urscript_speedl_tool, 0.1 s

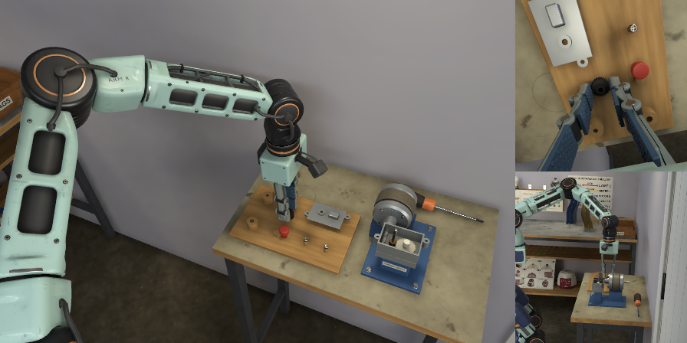R 9 743 617, 1 100 0, -43 0 -90, 26. Base. Camera 773, -5 71 70, 100 8 0

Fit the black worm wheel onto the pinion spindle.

speedl(in_tool([0.000, 0.001, 0.003, 0.00, 0.00, 0.00]), a=5)
rq_move(255)
set_base([0.000, 0.000, 0.00])
